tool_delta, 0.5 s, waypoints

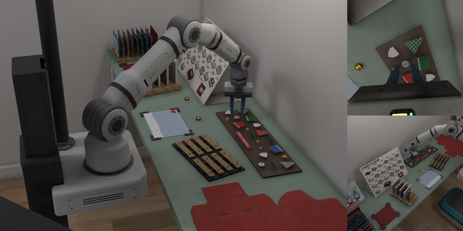R 265 983 1820, 1 100 1, 100 -1 -9, 31. Base. Camera 1035, 0 48 87, 100 0 0

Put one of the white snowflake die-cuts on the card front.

R499500525500500499500 B500500500
